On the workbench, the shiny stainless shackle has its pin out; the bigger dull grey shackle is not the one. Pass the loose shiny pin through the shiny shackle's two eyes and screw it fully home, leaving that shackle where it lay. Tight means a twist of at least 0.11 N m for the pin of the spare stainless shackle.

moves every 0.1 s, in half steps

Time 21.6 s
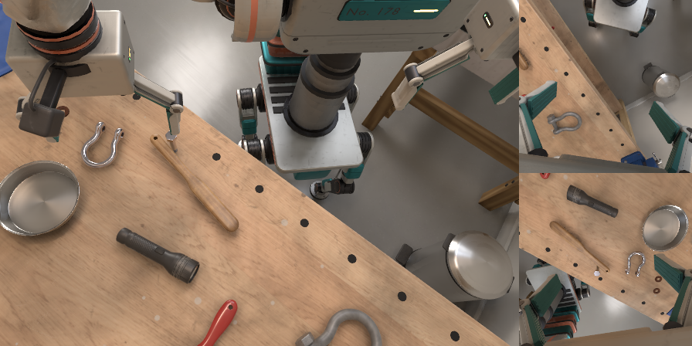C567 R459613307500600500401500488144e424576379 L575602320500600500599500513144e652559346

hold
R500502500 L500502500
Re498496499 Le501498498
Re496492499 Le503494499
R500502500e494488500 L501502498e504488501
Re493484502 Le504484501
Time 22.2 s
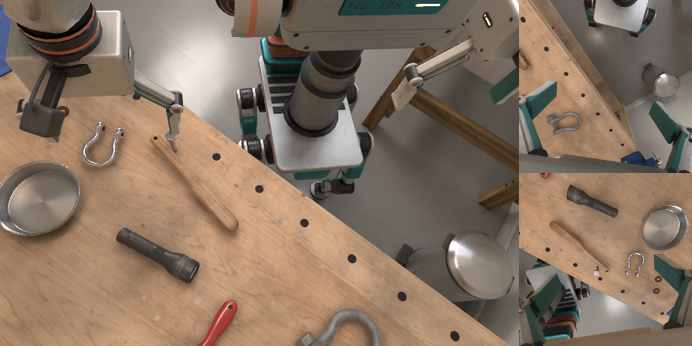C567 R459613307500600500401500488144e423575379 L575602320500600500599500513144e652558346

Re491480501 Le506482500
Re489476503 Le506480500
Re489474503 L500502500e507476498
Re489472503 L499502502e507474498
Re487474502 Le508474496
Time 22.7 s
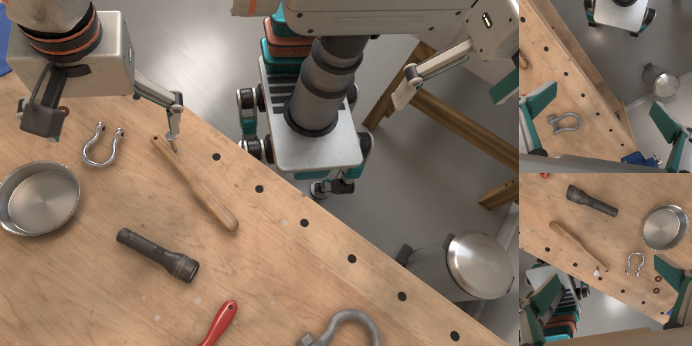C567 R459613307500600500401500487144e421570380 L575602320500600500599500513144e654554347

Re487474502 Le508474494
Re487474502 L500500500e506474494
R500500500e489474503 Le506474494
Re489476501 Le507476492
R500498500e491480501 Le506480494
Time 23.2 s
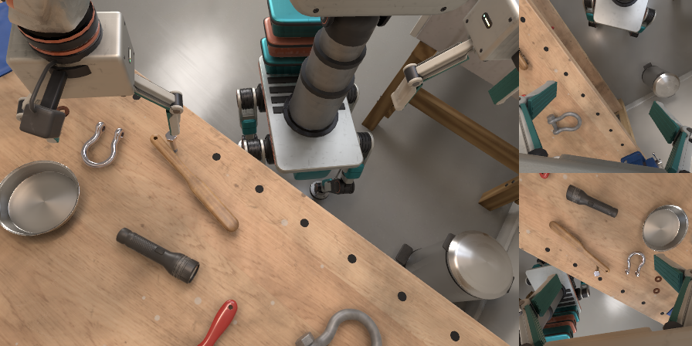C567 R459613307500600500401500488144e419564380 L575602320500600500599500513144e655548345

Re493484502 Le506484494
Re494488500 L500498500e504488495
Le503490497
hold
L500500500
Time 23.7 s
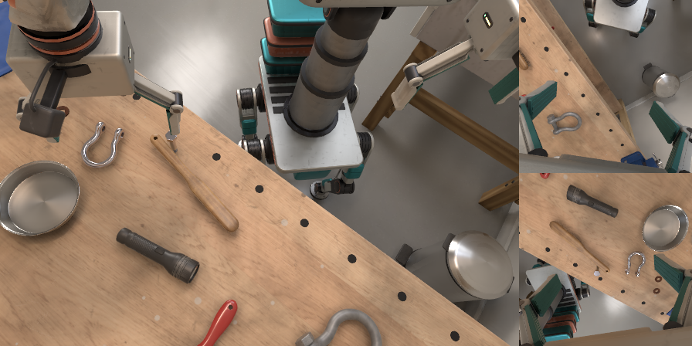C567 R459613307500600500401500488144e418561380 L575602320500600500599500513144e656545344

hold
hold
R488512517500480500491 L496500492499490502496
R478524531500464500482 L492500485501480504491
R476528537500458500500 L491502482500476506500
R480524530500464500500e479552521 L492500485501478504500
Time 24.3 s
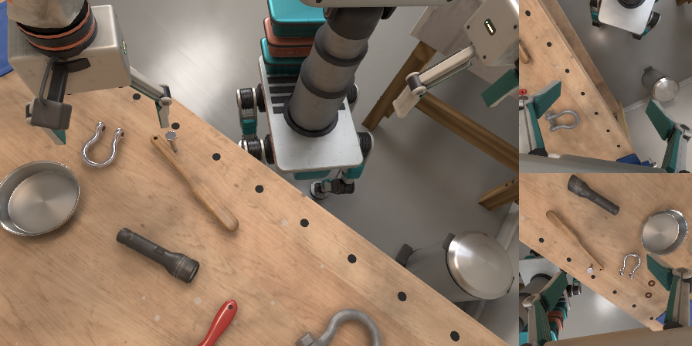C567 R456616311500600499404500473126e415567383 L574603318498600500598502521135e655546344

R487518523502470501500e483546514 L495500488499482504500
R488516519502472501500e486542510 L495500488499484504500
R485516521502474501500e490534512 L495502490499486504500
R485516521499474502500 L493502489501486504500
R487516521499474502500 L495502490501486503500
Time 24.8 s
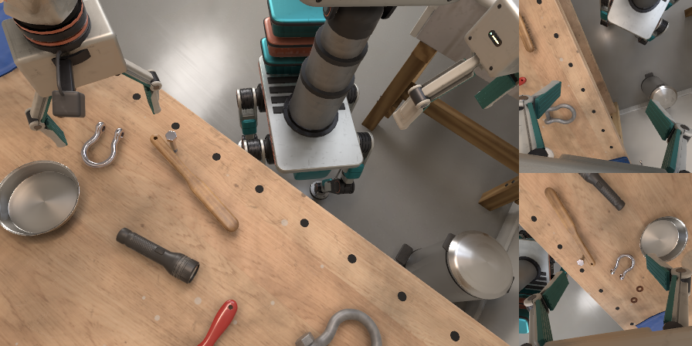C567 R453620316500600500412500453126e412576386 L573603316496600500594504533135e656548343

R488516519500474500500 L495500490501486503500
R488518519502474501491 L495500488499486502496
R484524524502466501500e497488537 L492500485501480504500
R479530533501454503500e501446563 L491502481500474506500
R475534540500446500500e505434579 L490502478501468509500
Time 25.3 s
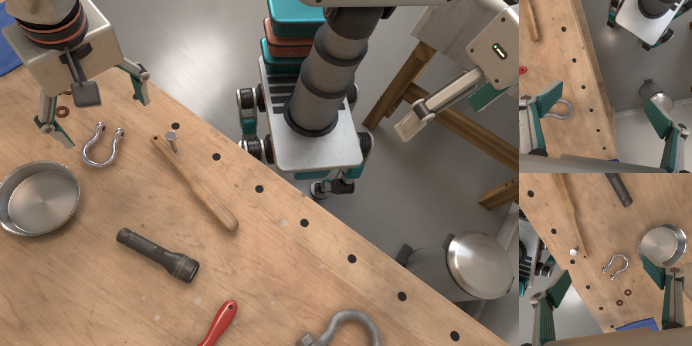C567 R450624320500600500425500434117e411579392 L572603313493600499589506545131e655549342

R474536544500440500490e509438578 L488502477501466509495
R468546549501424498500e511450581 L484504470503458509500
R462556555500404500491 L481504461505448512496
R459562558500390500500 L478506456506438514500
R461564559500384500491 L477506453507434517496
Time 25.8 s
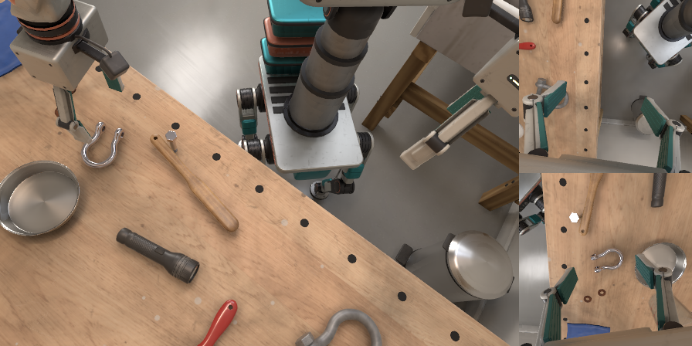C567 R443635330500600500475500403098e413567409 L569604306486599499569511572122e655553340

R466564554500380500500 L476506451509434518500
R469564547500380500491 L476506449511434518495
R473562540500378500500e512486537 L476504449514434517500
R477560535500378500500 L476506451514434517496
R483556528500378500500 L476506451516434517500
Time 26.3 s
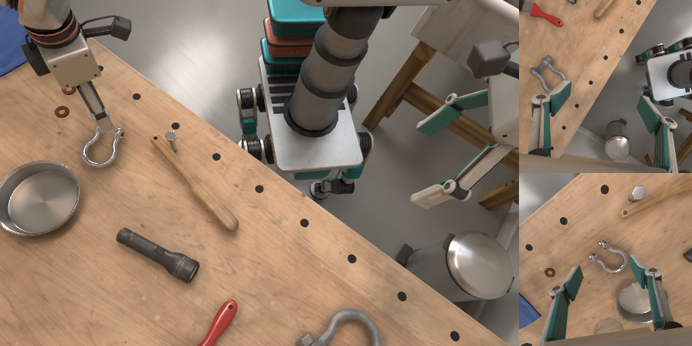C567 R437648340500600500559500419080e416562419 L564605295475597497526509596109e653559337

R485556522500382500500 L475506452516436517495
R489552515500406500500 L480504458514446515500
R492546512500436500503 L485504468511458512500
R496532507500466500500 L491502481508474509500
R499518504
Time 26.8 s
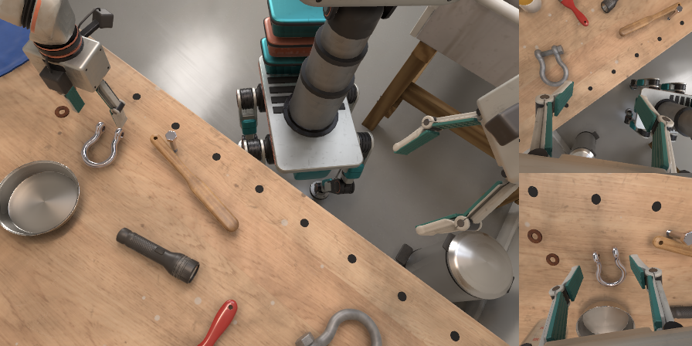C567 R434659343500600500595500468083e416561420 L560606288467594496489500599104e651564335

R502506501500496500495
hold
R500500500
hold
hold
hold
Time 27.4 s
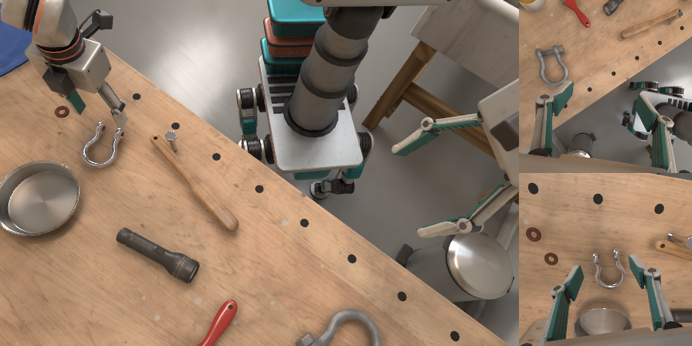C567 R434659343500600500595500470078e416561419 L560606287466594496487500599104e651564334

R501538498
R501572496500502500503e484534470
R501582496 L498500499
R499566496
R500542500499500502495
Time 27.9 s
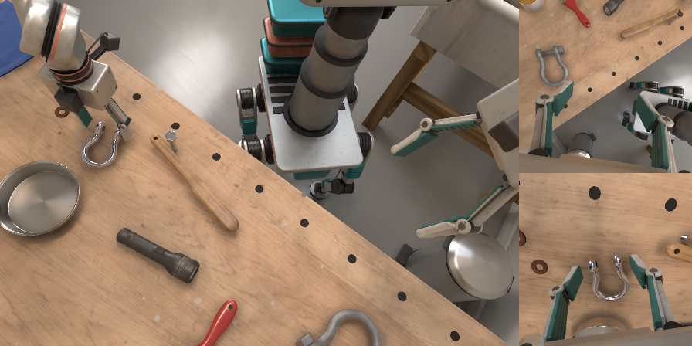C567 R434672343501600500595499469081e414566415 L560606287466594496487500599104e651564334

R499526502
R502516501
R500510500500500500460
R500506500500500500460
R500502500500500500460
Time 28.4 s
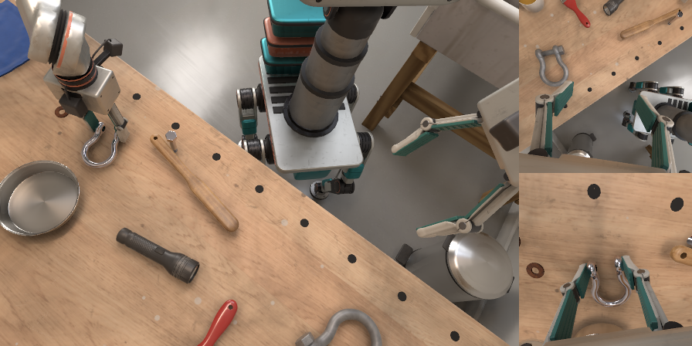C567 R435674343500600500595500469055e413568413 L560606287466594496487500599104e651564334

R500502500500500500490
R500502500500500500490
R500502500500500500490
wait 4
R501484498
R506462495499498497500
R517424486500488494500
R535396475498476485500
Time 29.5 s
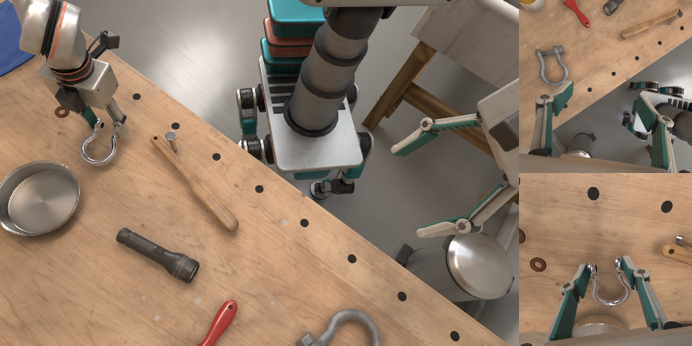C567 R436667342502600500596498473056e414566415 L560606287466594496487500599104e651564334

R554382462499456470500e501500504
R570386450496440459500
R583396442492430451500
R593404437488428450500
R600414433484432451500
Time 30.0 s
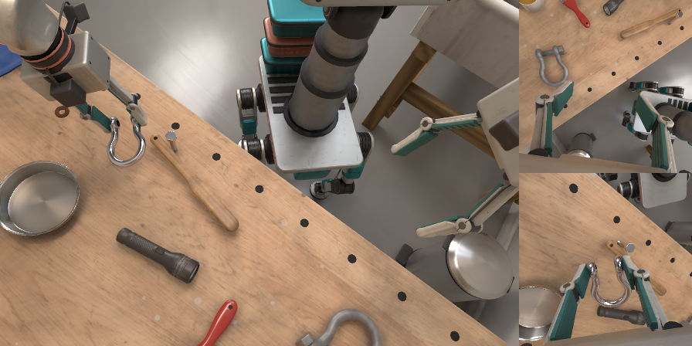C567 R452645331530595504594470516056e412569411 L560606287466594496487500599104e651564334

R605422430479436452500
R608430429477440453500
R612434430474444454500
R614440431470448455500
R618446430468452454500
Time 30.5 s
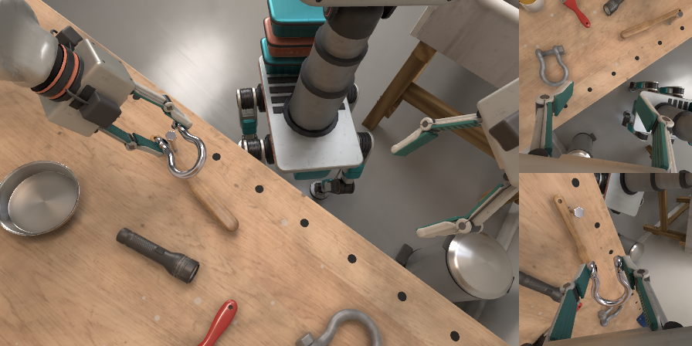C567 R475631317557582508564450558056e410584393 L560606287466594496487500599104e651564334

R618450430466454456500
R620454430464456455500
R622458431462458455500
R624462432458462453500
R625466434456464453500
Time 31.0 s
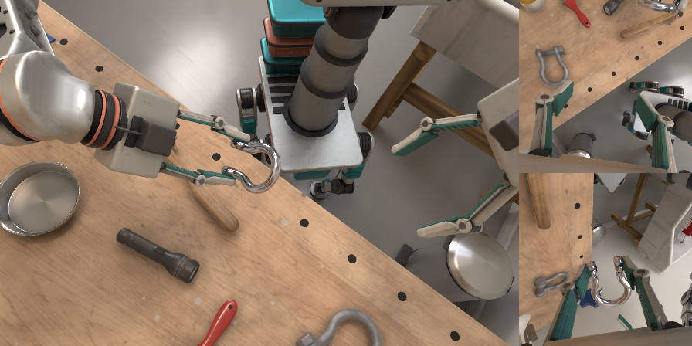C567 R501622303578562511524455586056e415602372 L560606287466594496487500599104e651564334

R626470437452466454500
R630476440450468451500
R631480442446472450500e559576426
R634486445446476450500
R634492452448480452500
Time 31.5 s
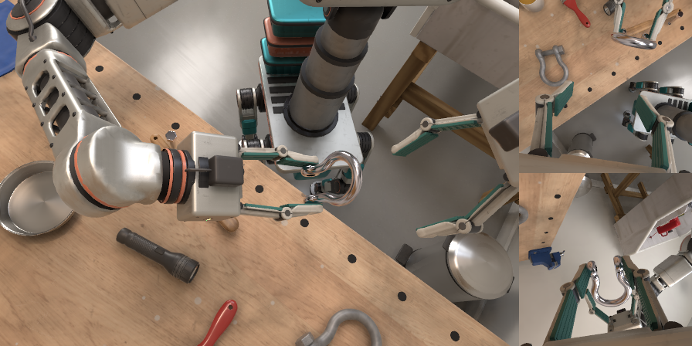C567 R528617291592536513492486599056e427618354 L560606287466594496487500599103e651564334

R636500460464488466500
R633506470481496481500
R608508481492500493500
R576508492
R540508498
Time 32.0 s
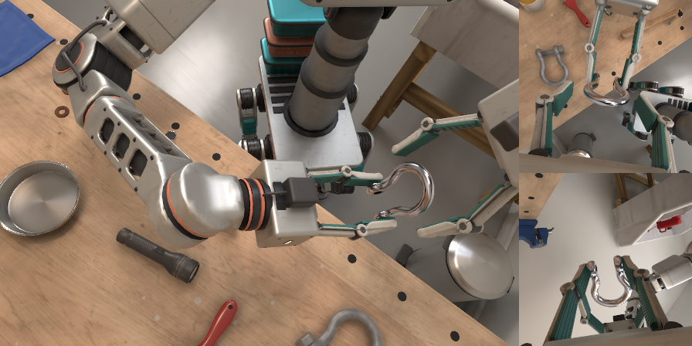C567 R551618286595527513487500599056e441628342 L560606287466594496487500599104e651564334

hold
hold
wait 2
L502502501
hold
L504504499
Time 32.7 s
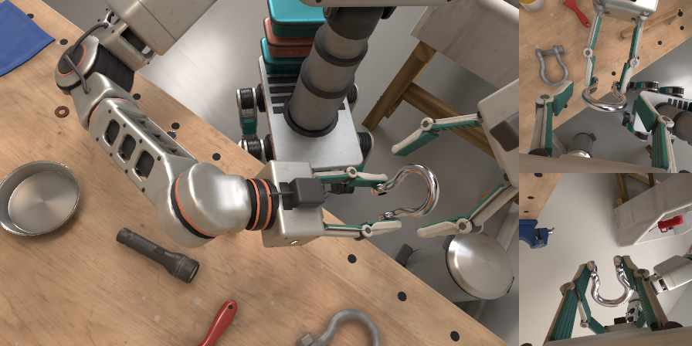C567 R552619286596527512487500599056e442629342 L560606287466594496487500599103e651565334

L504504499500500500460
L503502499498500499460
L500500500498500499460
hold
L499500502500500500460
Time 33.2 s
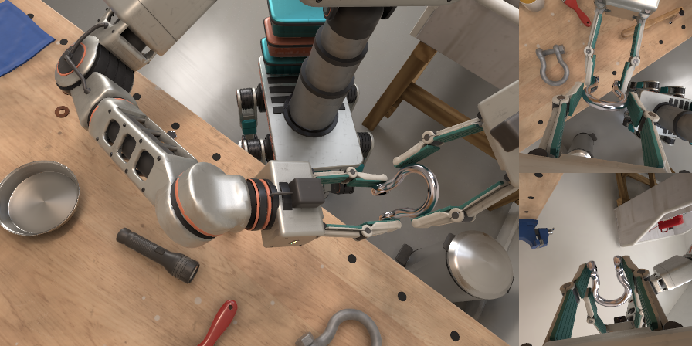C567 R552619286596527512487500599056e442629342 L560606287466594495487500599072e652565334

L500500500500498500490
L500500500500500500490
L500500500500500500490
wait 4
R500500500500500500518
hold
hold
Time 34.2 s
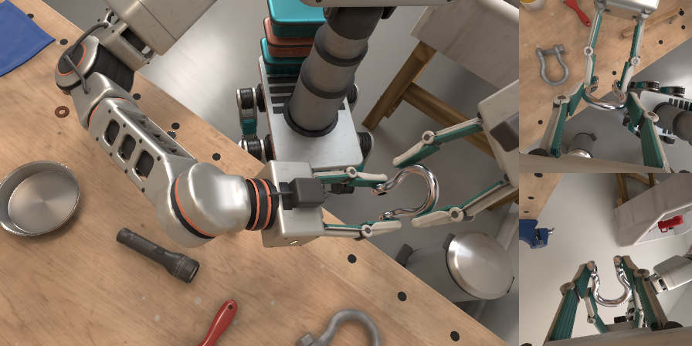C567 R552619286596527512487500599060e442629342 L560606287466594495487500599072e652565334

hold
L500498500
hold
R491498501
R473494500
R439490506505502506500
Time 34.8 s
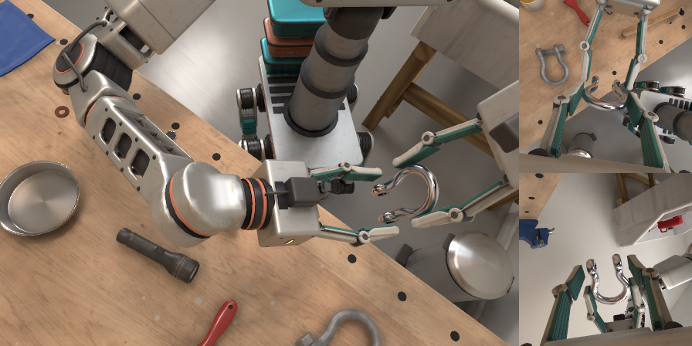C567 R550618286595527512487500599074e441629342 L560607287466594495487500599072e652565334

R404488514510504514500
R375494530521508527500
R365502544531514543500
R365510558537520556497 L500498500502492501500
R368518568540524561500 L500498500508478500500
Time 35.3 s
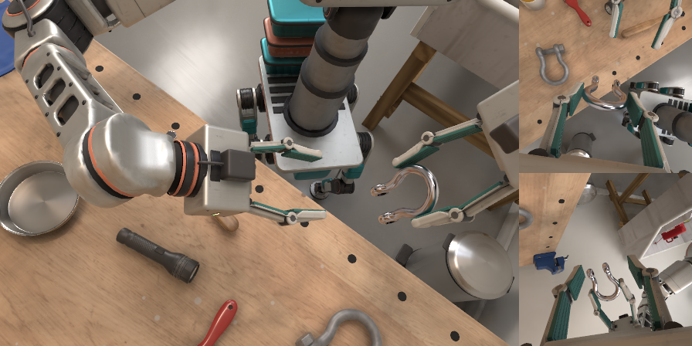C567 R524618293587549510499480598074e427616353 L560607287466594495485499599072e652565334

R370526575539528562490 L500498500514460502500
R373532580536532559500 L499498502522440503500
R376538583534536559493 L499498502527426502500
R381542587530538559500 L500496500530418503500e497510497
R386548590527540561493 L498496499530416503500
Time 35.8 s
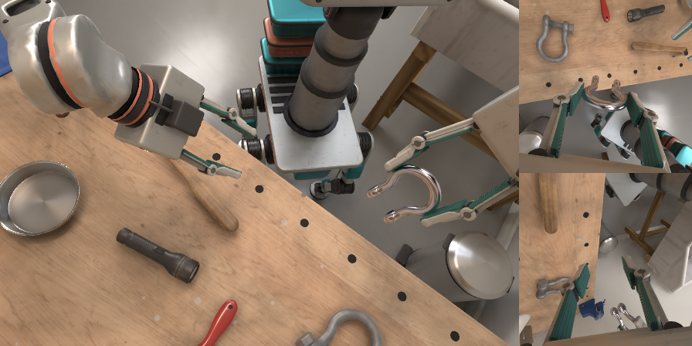C567 R498626310562578507535465587053e414599372 L560606287466594496442483580072e651565334

R388552591525544562500 L498498499532414506500
R392558592522550563494 L500498500530414503500
R396564591519554567500 L499498502532414504500
R404570585513558567496 L500498500530416503500
R416574574508562569500 L498498499530416503500
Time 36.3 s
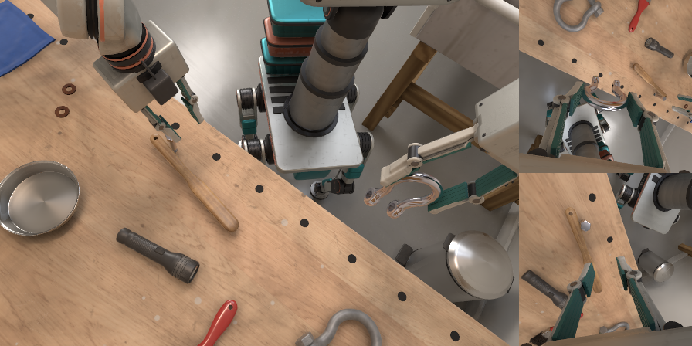C567 R476639328522597502577481561039e410587391 L560606287466594496409468526072e651567334

R436574558503554559500 L498498499528424504500
R458566539500536540500 L500498500522438503500
R476550522 L500498500514460502500
R488530511 L500498500508478500500
hold
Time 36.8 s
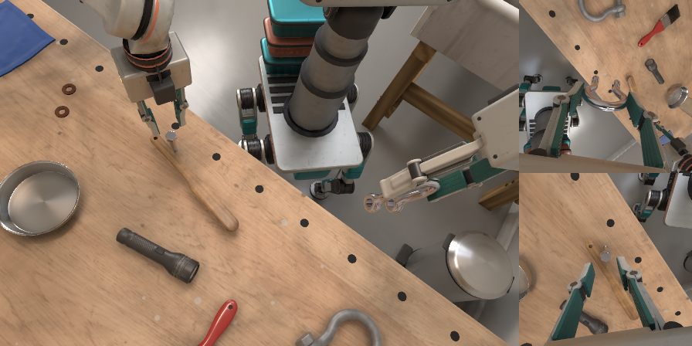C567 R469650335501600500590500543039e410584395 L560606287466594496407466489072e650568333

L500498500
hold
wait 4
L499496502
hold
hold
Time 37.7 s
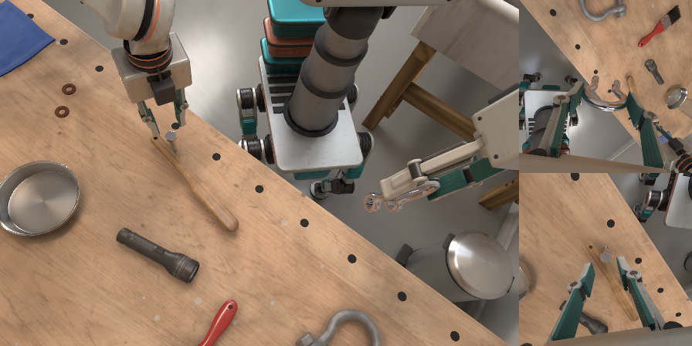C567 R469650335500600500590500544039e410584395 L560606287466594496407466488072e650568333

hold
hold
R499524502500506500496
R499548502500508500500
R499558502500508500500
R499550502500504500507
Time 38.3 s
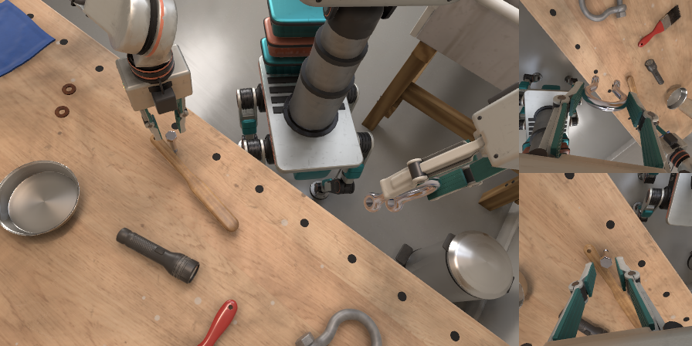C567 R469657335500600500592500540036e410584395 L560606287466594496407466488072e650567333

R500536500
R501524503
R500514500
R500508500500500500464
hold
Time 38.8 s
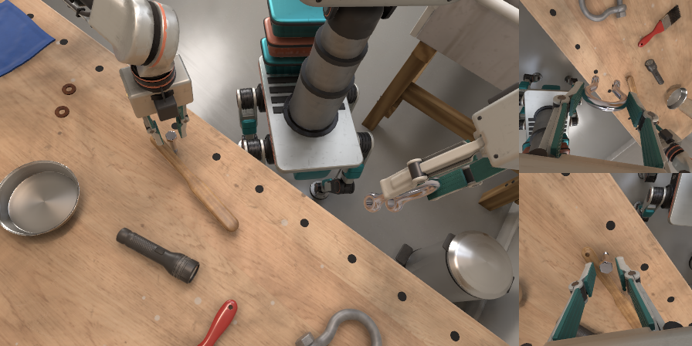C567 R469661335501600500592499540034e410585394 L560606287466594496407466488072e650567333

hold
hold
hold
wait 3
R500482500
R503458499
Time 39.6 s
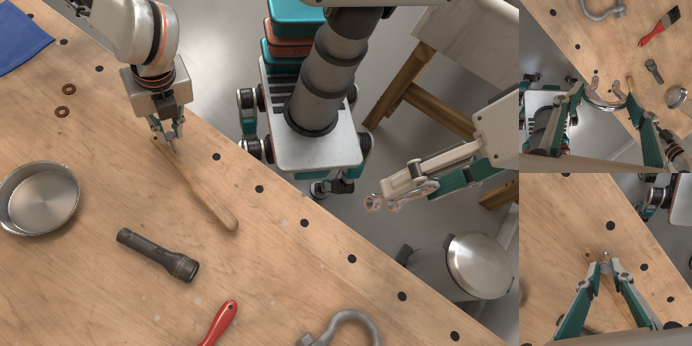C567 R469660335501600500592499540020e410585394 L560606287466594496407466488072e650568333

R505418489499492497500
R510386482500480492500
R512370468499452477500e500510492
R514366456497424461500e499514489
R520368441490402451500
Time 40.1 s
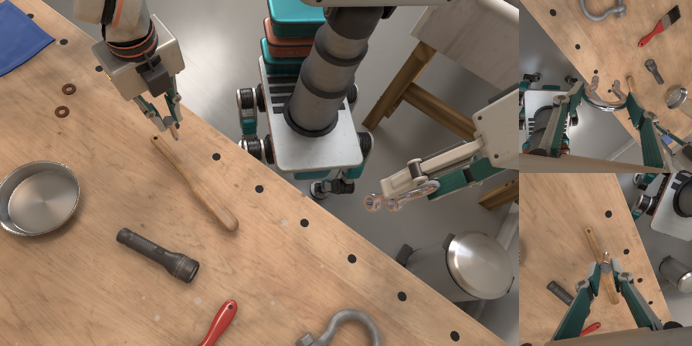C567 R471636329514599501575488565020e410585394 L560606287466594496407466488072e650567333

R530374430482390444500
R543384417472386441500
R554394408463388438500
R566408403451390437500
R575422400441396434500
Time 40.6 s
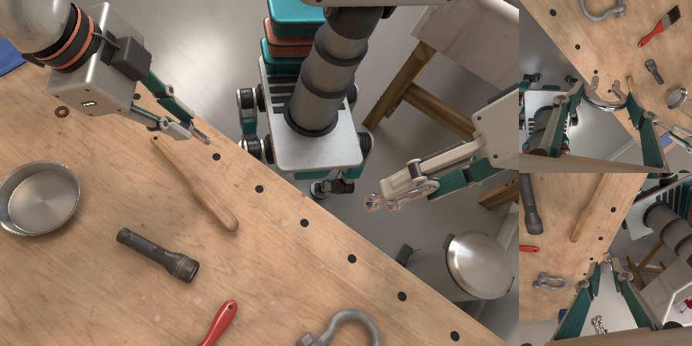C567 R481614312552585507499493600020e412594377 L560606287466594496407466488072e650567333

R583438400433402433500
R590452400425408433500e545560401
R597468402417416430500
R603482411411424430500
R608498421405434429500
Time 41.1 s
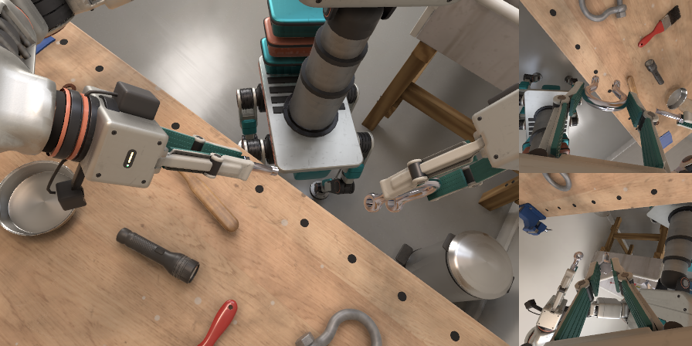C567 R501605292582556511452557567020e422606357 L560606287466594496407466488072e650568333

R611512432406444431500
R620520445430464449500
R624522459457482470500
R608518477
R578516493491498495500 L502498501
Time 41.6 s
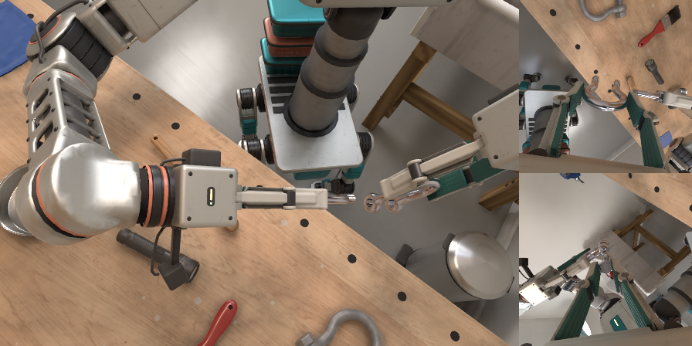C567 R525609283593535513462588528020e434621346 L560606287466594496407466488072e650568333

R542512498
hold
hold
hold
hold
hold
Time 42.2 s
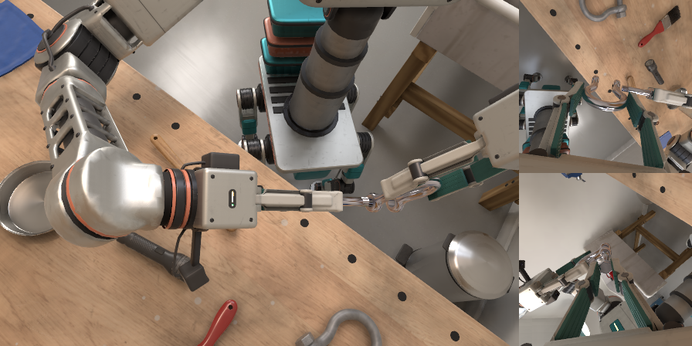C567 R528610283593535513463589528020e436623344 L560606287466594496407466488072e650568333

R502500501501500498500
R504502499
R506502500501502498500
R506502500
R508502502
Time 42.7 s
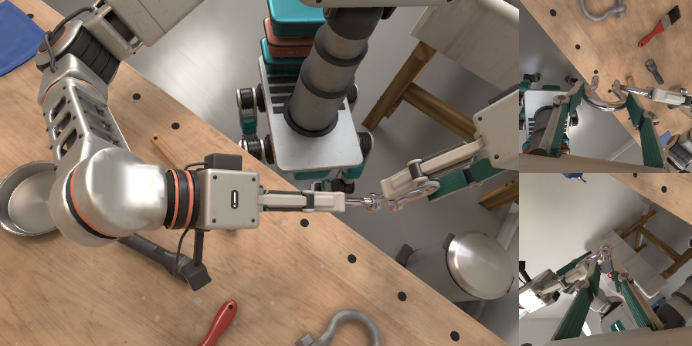C567 R529610283593534512464589528020e436624344 L560606287466594496407466488072e650568333

R508504502
hold
R504502501
R502500501
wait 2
R510504501
